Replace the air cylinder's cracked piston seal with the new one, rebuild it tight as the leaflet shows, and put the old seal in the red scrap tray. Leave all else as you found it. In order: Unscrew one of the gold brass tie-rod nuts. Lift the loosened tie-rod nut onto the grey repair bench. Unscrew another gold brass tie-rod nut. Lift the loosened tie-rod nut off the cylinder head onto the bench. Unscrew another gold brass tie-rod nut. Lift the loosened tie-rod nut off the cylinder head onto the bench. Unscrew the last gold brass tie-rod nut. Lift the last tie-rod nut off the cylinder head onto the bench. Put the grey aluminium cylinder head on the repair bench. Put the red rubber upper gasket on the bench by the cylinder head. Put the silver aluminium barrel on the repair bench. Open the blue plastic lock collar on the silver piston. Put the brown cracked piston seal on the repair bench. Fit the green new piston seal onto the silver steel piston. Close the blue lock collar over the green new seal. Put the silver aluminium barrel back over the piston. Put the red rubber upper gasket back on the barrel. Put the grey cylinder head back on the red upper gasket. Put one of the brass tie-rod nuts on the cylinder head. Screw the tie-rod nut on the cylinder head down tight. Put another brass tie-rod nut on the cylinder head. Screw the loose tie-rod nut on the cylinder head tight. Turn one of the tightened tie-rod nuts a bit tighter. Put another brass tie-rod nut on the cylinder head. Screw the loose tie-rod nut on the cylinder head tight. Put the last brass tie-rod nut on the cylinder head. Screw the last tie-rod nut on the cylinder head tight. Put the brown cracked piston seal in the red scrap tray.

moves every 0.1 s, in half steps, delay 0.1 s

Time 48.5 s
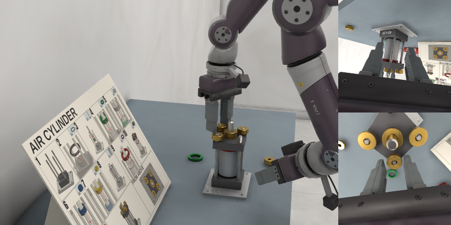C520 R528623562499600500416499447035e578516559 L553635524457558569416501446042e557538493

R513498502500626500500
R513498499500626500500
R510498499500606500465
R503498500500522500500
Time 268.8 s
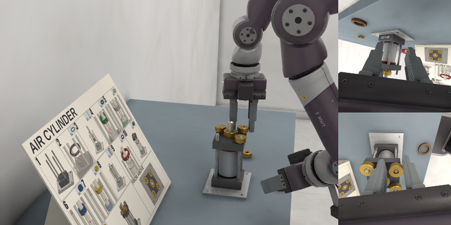C520 R542623559500600500600500500025e582508557 L555637518457558569415501447042e555541486

R510498496501614501500
R512498495501624501500
R510498493500624500500
R509498492500626500500
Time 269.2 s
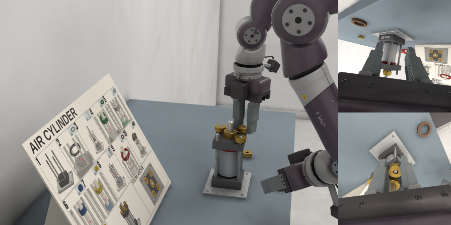C520 R544623558499600500570501429025e583507557 L555637518457558569415501447042e555541486

R506498489500622500500
R503498489500624500500
R500498489500624500500
R499498490500608500510
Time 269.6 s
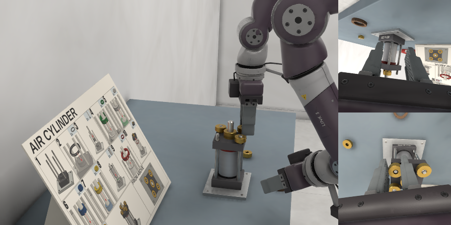C520 R544623556500600500489500401025e583507555 L556637518457558569415501447042e555541486

R502498496500526500500
R504500504500434500500
R504500510500386500500
R502498511500376500500
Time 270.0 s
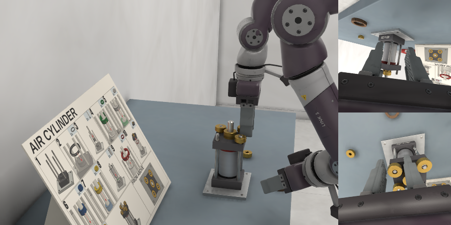C520 R544623556500600500479500402035e583507555 L555637518457558569415501447042e555541486

R500498511499376499500
R498498510499376499500
R495498507500376500500
R494498505500378500500
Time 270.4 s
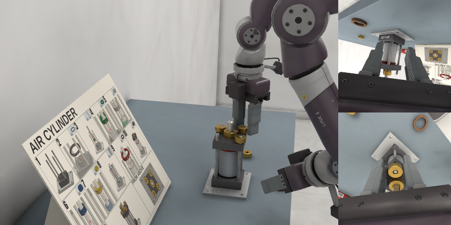C520 R544623558500600500572500430035e582508556 L555637518457558569415501447042e555541486

R493498504500378500500
R491498503499392501465
R500498500499476501500
R507498499501566501500
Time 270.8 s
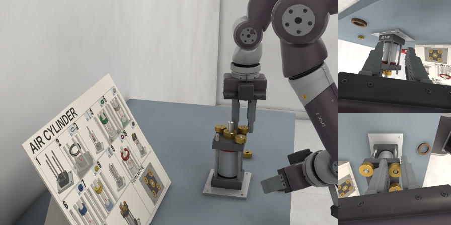C520 R542623559500600500600500500025e582508557 L556637518457558569415501447042e555541486

R511498498501614501500
R512498495501624501500
R510498493500626500500
R509498492500624500500
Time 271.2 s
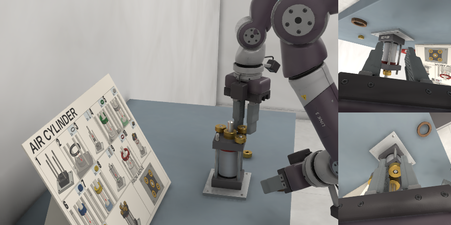C520 R543623558500600501578501438025e583508556 L555637518457558569415501447042e555541486

R507498490500624500500
R505498490500624500500
R503498489500622500500
R502498490501608501510
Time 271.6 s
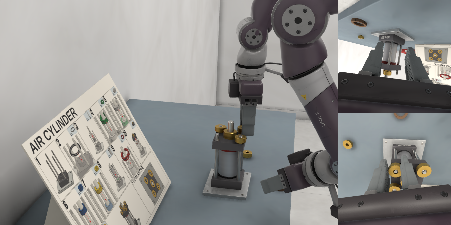C520 R544623556500600501489501401025e583507555 L555637518457558569415501447042e555541486

R502498496500526500500
R504498504500438500500
R504500510499390501500
R502500511497378500500
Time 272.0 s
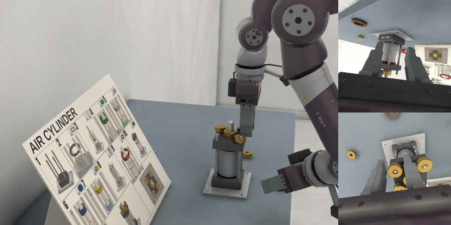C520 R544623556500600501487501401035e583507555 L556637518457558569415501447042e555541486

R498498510499378499500
R497498508500380500500
R495498507500380500500
R495498507500378500500
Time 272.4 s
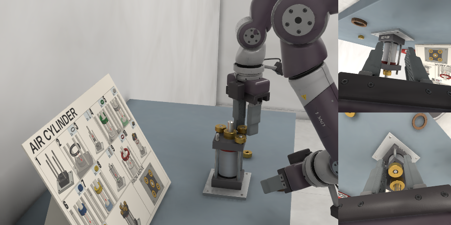C520 R544623558500600500568500427035e583508556 L555637518457558569415501447042e555541486

R493498504500380500500
R491498503499390501500
R496498501499430501500
R500498500500472500500
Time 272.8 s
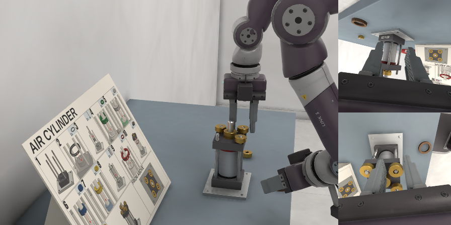C520 R542623559500600500600500499035e582508557 L555637518457558569415501447042e555541486

R503498500
hold
R503498500500510500466
R507500499500550503500
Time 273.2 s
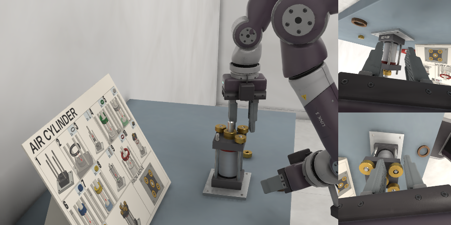C520 R542623559500600501600500504035e582509557 L555637518457558569415501447042e555541486

R510500499500594503500
R510500496501616501500
R510500496500620500500
R509500492500620500500
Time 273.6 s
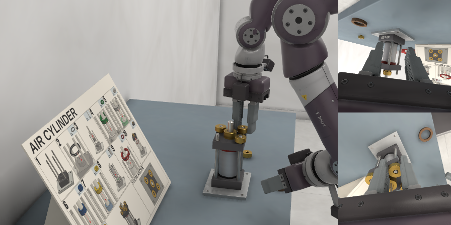C520 R543623558500600501581501442024e582508557 L556637518457558569415501447042e555541486

R507500490500620500500
R505500490500620500500
R503500489501618501500
R502500490501618501500
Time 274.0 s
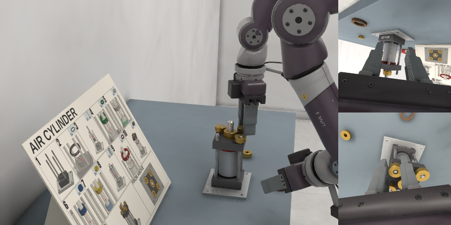C520 R544623557500600500508500400024e583507556 L556637518457558569415501447042e555541486

R500500492499604501510
R500500497499522501500
R504498504500434500500
R504498510500386500500
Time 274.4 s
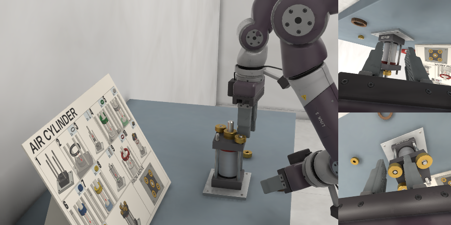C520 R544623556499600500468500405034e583508555 L555637518457558569415501447042e555541486

R502498511500376500500
R498498510500376500500
R497498508500376500500
R495498507500378500500
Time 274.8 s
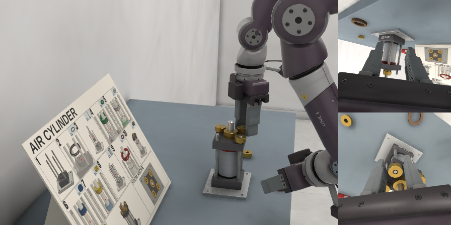C520 R544623558499600500553501415034e583508556 L556637518457558569415501447042e555541486

R494498505500378500500
R493498504500376500500
R494498503500392500466
R500498500501474501500
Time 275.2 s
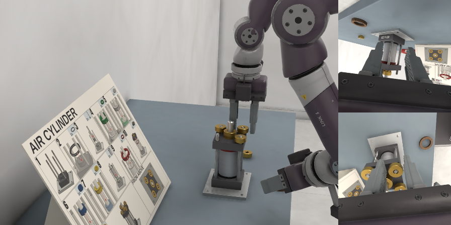C520 R542623559500600500597500477034e582508557 L555637518457558569415501447042e555541486

R507498499501566501500
R511498498501614501500
R510498496499626501500
R510498493499624501500
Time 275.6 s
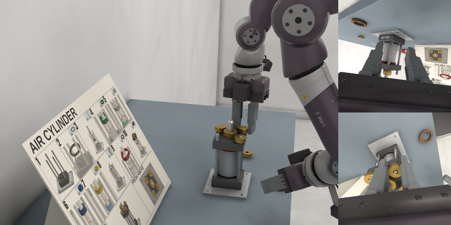C520 R543623558500600501590501456025e583508557 L555637518457558569415501447042e555541486

R509498492500624500500
R507498490500624500500
R505498490500622500500
R502498490500624500500
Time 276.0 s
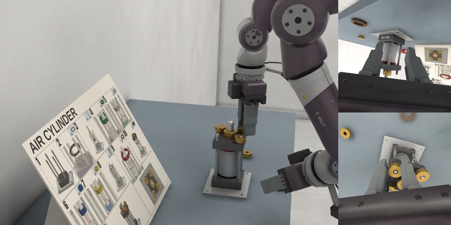C520 R544623557499600500510500401025e583507556 L555637518457558569415501447042e555541486

R500498492500606500510
R502498496500524500500
R504498504500434500500
R504498510500386500500
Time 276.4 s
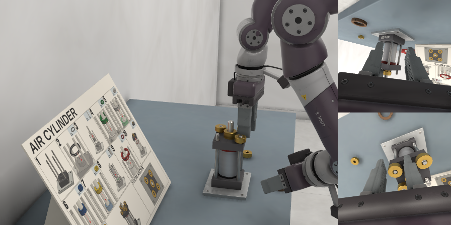C520 R544623555500600500468500405035e583508555 L555637518457558569415501447042e555541486

R502498511500376500500
R498498510500378500500
R495498510500378500500
R494498508500376500500
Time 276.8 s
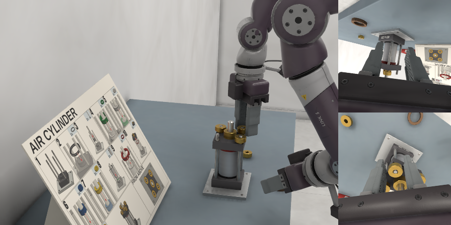C520 R544623558499600500553501415035e583508556 L555637518457558569415501447042e555541486

R495500507500376500500
R494500503500376500500
R496498501500392500465
R500498500501474501500
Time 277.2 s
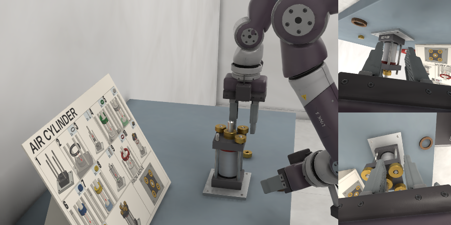C520 R542623559500600500597500477035e582508557 L555637518457558569415501447042e555541486

R507498499501566501500
R510498496500614503500
R510498496499624501500
R510498493500626500500
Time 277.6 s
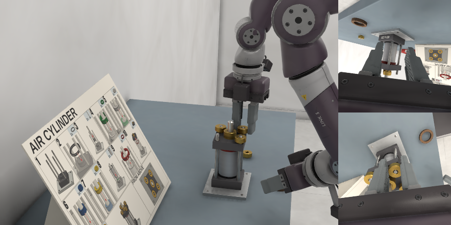C520 R543623559499600501590501456025e583508557 L556637518457558569415501447042e555541486

R509498492500622500500
R507498490500624500500
R505498490499624501500
R502498490499624501500
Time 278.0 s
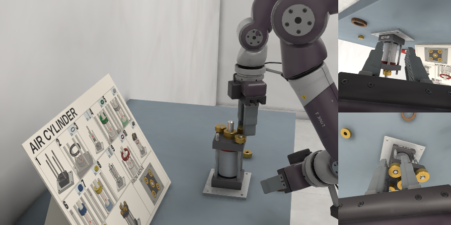C520 R544623557500600501511501401025e583508556 L555637518457558569415501447042e555541486

R500498492499608501510
R502498496500526500500
R504498504500438500500
R504498510500390500500
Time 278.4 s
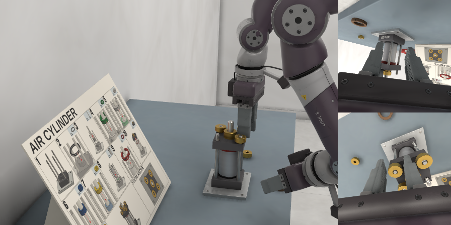C520 R544623555500600501467501406035e583508555 L555637518457558569415501447042e555541486

R501498510499380501500
R498498510500378500500
R498498510500380500500
R497500508500380500500
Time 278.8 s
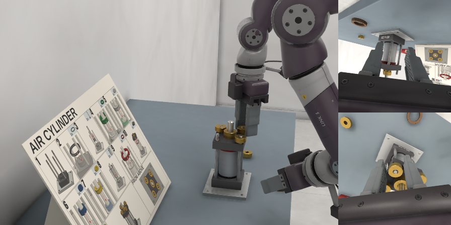C520 R544623557499600500540501408035e583508556 L555637518457558569415501447042e555541486

R494500505500380500500
R493498504500378500500
R494498503500388500500
R496498501500428500500
